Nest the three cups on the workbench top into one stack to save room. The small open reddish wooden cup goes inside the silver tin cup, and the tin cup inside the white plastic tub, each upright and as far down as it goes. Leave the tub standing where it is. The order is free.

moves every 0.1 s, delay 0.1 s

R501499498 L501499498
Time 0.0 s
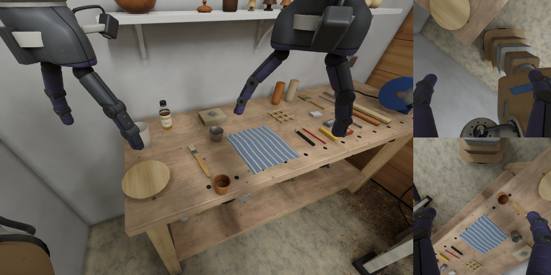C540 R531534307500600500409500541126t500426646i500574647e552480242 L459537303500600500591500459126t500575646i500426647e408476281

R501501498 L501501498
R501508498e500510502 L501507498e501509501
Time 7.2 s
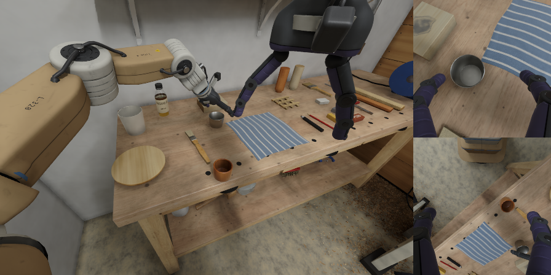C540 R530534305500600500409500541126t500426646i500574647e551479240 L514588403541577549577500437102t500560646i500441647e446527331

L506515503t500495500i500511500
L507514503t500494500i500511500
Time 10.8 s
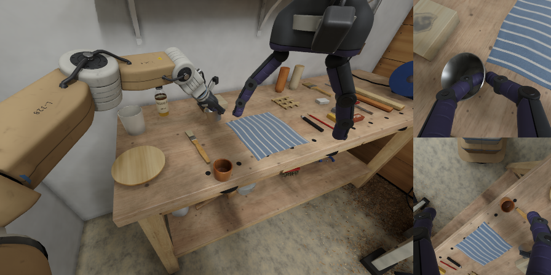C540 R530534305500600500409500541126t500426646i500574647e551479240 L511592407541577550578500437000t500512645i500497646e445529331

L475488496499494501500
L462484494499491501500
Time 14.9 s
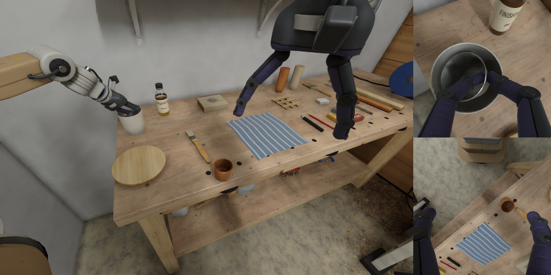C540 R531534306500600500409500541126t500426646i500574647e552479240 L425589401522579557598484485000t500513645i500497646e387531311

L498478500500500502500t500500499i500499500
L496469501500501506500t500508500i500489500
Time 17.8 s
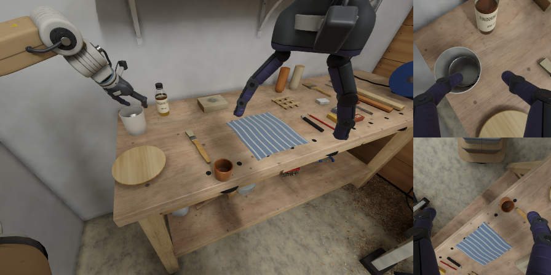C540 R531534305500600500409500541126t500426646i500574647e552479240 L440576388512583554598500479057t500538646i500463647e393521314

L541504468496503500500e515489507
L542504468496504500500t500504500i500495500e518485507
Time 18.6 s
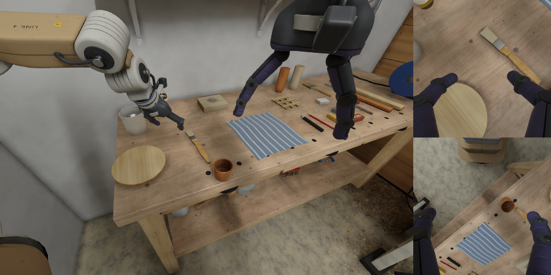C540 R531534306500600500409500541126t500426646i500574647e552479240 L475581362515588546595500469074t500546646i500455647e413508321

L542504468497503501500e540486505
L542504467497504501500i500497500e541489504
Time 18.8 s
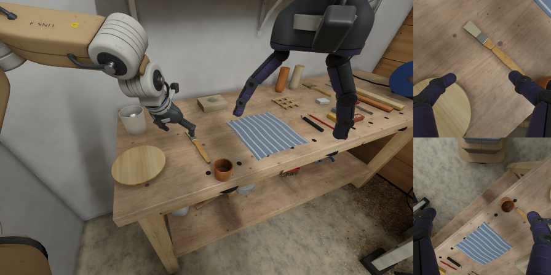C540 R531534306500600500409500541126t500426646i500574647e551479240 L484582355515589544594501467077t500547646i500453647e422505321

L541504468497504501500t500501500
L541504467497504501500t500501500
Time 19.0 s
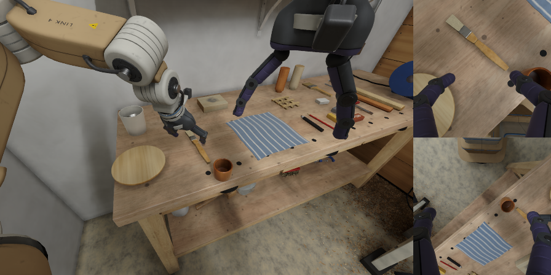C540 R531534306500600500409500541126t500426646i500574647e551479240 L491583350515589542594501465079t500548646i500452647e431503322

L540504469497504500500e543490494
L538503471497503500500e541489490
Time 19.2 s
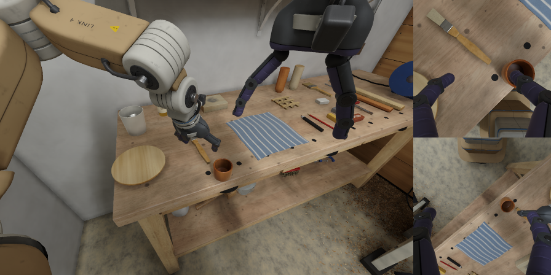C540 R531534306500600500409500541126t500426646i500574647e551479240 L499585343516590540593500462080t500548646i500452647e440501321

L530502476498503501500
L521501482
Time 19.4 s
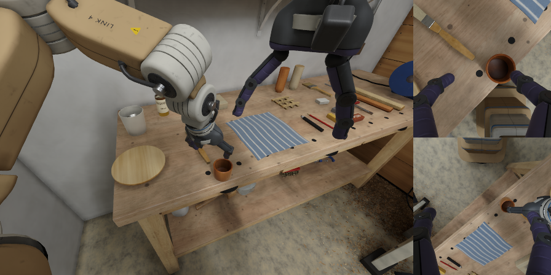C540 R530534306500600500409500541126t500426646i500574647e551479241 L507586337516591538592501460080t500548646i500452647e448499319

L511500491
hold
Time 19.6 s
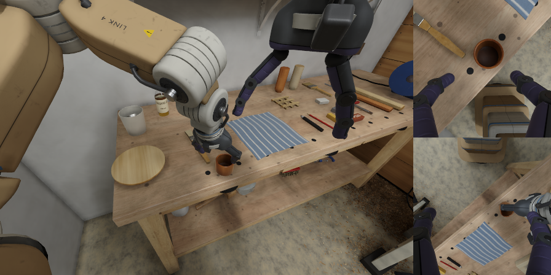C540 R530534306500600500409500541126t500426646i500574647e551480241 L509586336516591538592501460080t500548646i500452647e451499318

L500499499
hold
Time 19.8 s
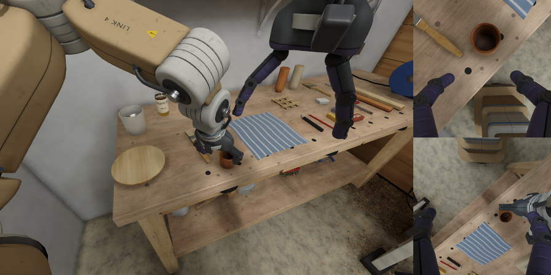C540 R530534306500600500409500541126t500426646i500574647e551480241 L509586336516591538592500460080t500548646i500452647e451499318

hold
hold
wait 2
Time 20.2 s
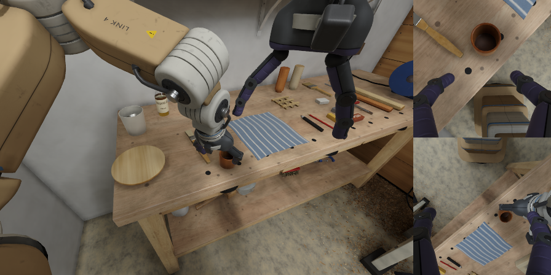C540 R530534306500600500409500541126t500426646i500574647e551479241 L509586336516591538592500460080t500548646i500452647e451499318

hold
L504502507
L510505517
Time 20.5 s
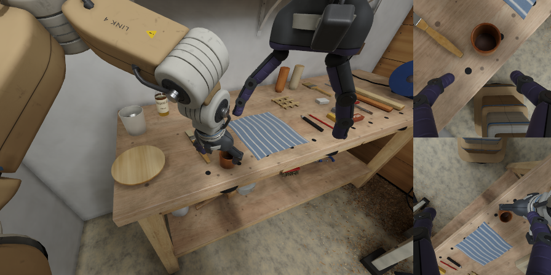C540 R530534306500600500409500541126t500426646i500574647e551480241 L510586337516591538592500460080t500548646i500452647e451500319

L516509525
L518511528t500499500i500501500
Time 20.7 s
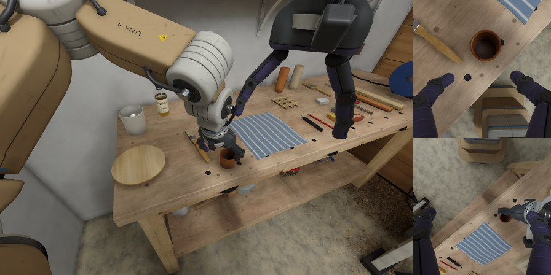C540 R530534306500600500409500541126t500426646i500574647e551480241 L514589344516591537592501460080t500548646i500452647e453503320

L515513525500500499500
L511514518
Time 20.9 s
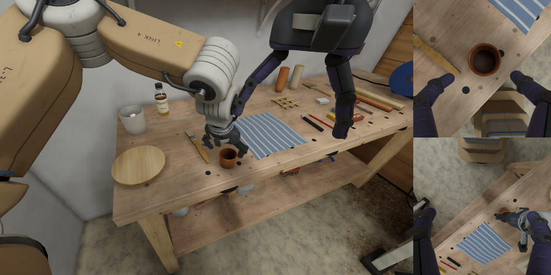C540 R530534306500600500409500541126t500426646i500574647e551479240 L516592349516592537592500460079t500548646i500452647e456506321

L506515509t500495500i500508500
L503514503t500498500i500502500
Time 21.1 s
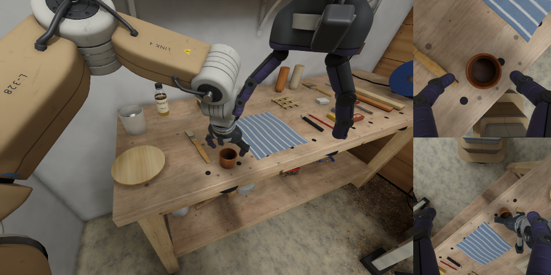C540 R530534305500600500409500541126t500426646i500574647e551479240 L518595351516592537592500460077t500547646i500454647e457509322

L502508501t500494500i500510500e506501499
L501502499t500501500i500498500e506491494
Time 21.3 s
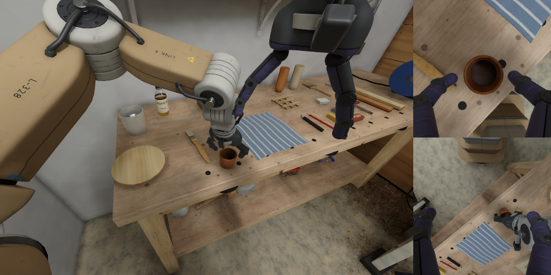C540 R530534305500600500409500541126t500426646i500574647e551479240 L518598352517591537592500460071t500545646i500457647e459510322

L500500498t500501500i500500499e506490493
L500505499t500502500i500496500
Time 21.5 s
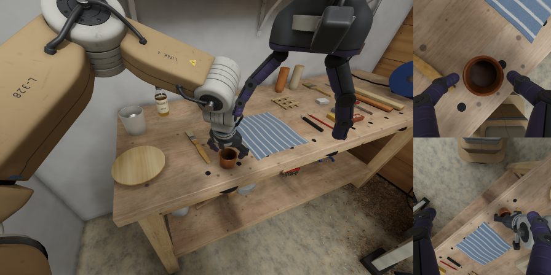C540 R530534305500600500409500541126t500426646i500574647e551479240 L518599352517591537592500460071t500545646i500457646e460507321

L501509500
L501506500
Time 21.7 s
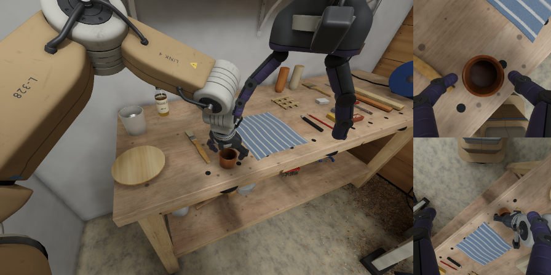C540 R530534306500600500409500541126t500426646i500574647e551479240 L518601352517591537592500460073t500545646i500456647e460508321

hold
hold
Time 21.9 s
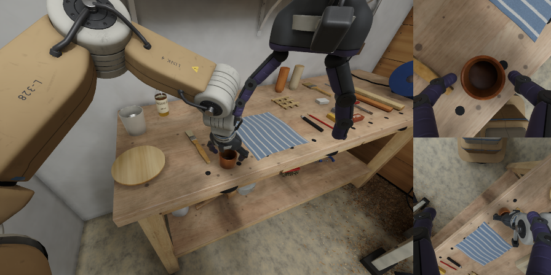C540 R530534306500600500409500541126t500426646i500574647e551479240 L518601352517591537592500460073t500545646i500456647e460509321

Lt500495500i500505500
hold
Lt500495500
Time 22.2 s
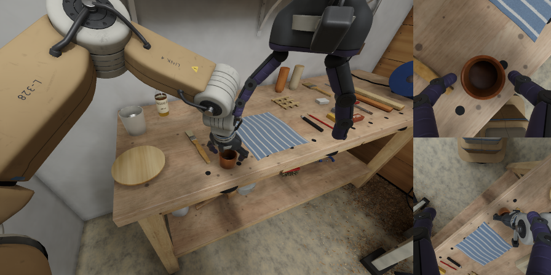C540 R530534306500600500409500541126t500426646i500574647e551479240 L518601352517591537592500460067t500542646i500458647e460509321

Lt500495500i500505500
Lt500499500i500501500
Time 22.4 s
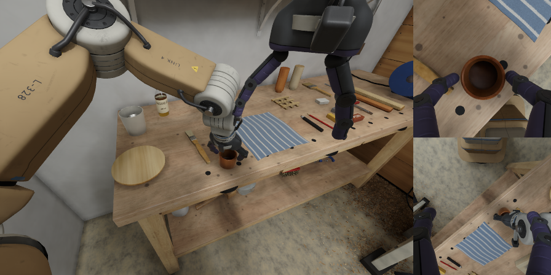C540 R530534306500600500409500541126t500426646i500574647e551479240 L518601352517591537592500460060t500539646i500462647e460509321

Lt500491499i500514498
Lt500481496i500528493
Lt500473493i500537488
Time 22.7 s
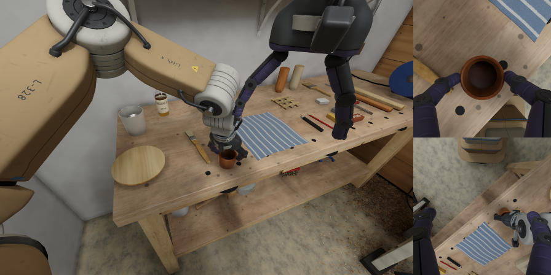C540 R530534306500600500409500541126t500426646i500574647e551479240 L518601352517591537592500460055t500536646i500465646e460509321

L499497499t500482496i500526493
L496491500t500490498i500515497
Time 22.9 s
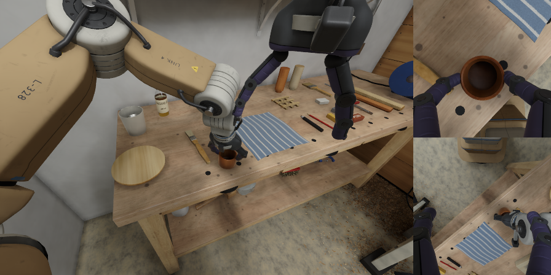C540 R530534306500600500409500541126t500426646i500574647e551479240 L518601352517591537592500460054t500536646i500465646e460509321

L493484502t500495499i500508499
L491479504t500497500i500505500
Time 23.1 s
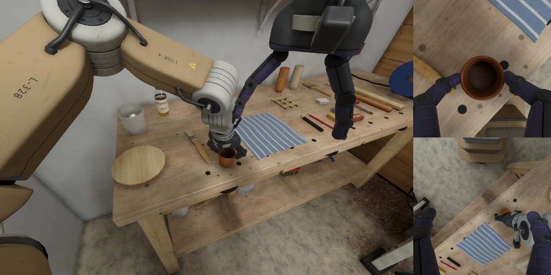C540 R530534305500600500409500541126t500426646i500574647e551479240 L516597353517591537592500460056t500537646i500465646e458507321

L490477504t500497500i500503500
L491480503i500504500
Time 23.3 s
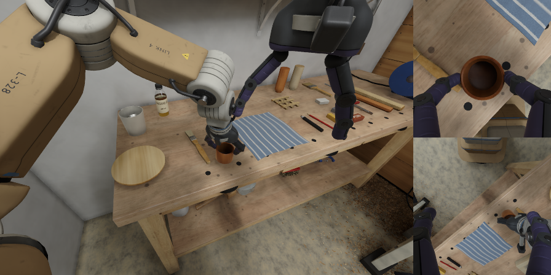C540 R530534306500600500409500541126t500426646i500574647e551479240 L514592354517591537592499460057t500537646i500464647e455504320

L493486502t500495499i500507499
L497492501t500494499i500509499
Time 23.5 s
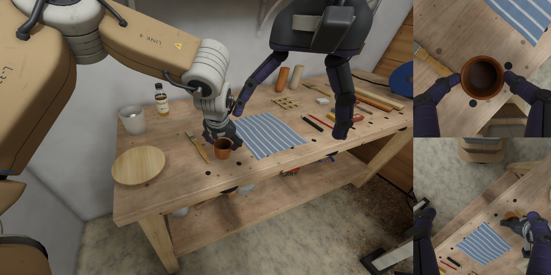C540 R530534306500600500409500541126t500426646i500574647e551479240 L513590355517591537592499460057t500537646i500464647e453503320

L500496499
Lt500493499i500511498
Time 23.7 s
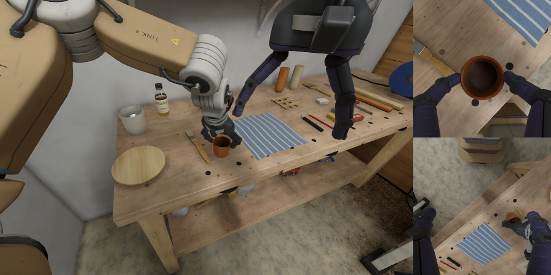C540 R530534306500600500409500541126t500426646i500574647e551479240 L513590355517591537592499460056t500537646i500464647e453502320

Li500510498
L497498500t500494500i500509499
L488496505500499501500i500507499
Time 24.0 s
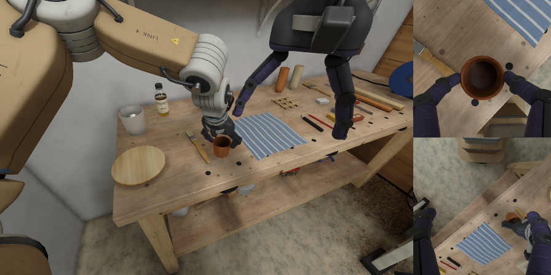C540 R530534306500600500409500541126t500426646i500574647e551479240 L512590355517591537592500460056t500537646i500464646e452502320

L477493511500498501500t500495499
L465490516500497500500t500495499
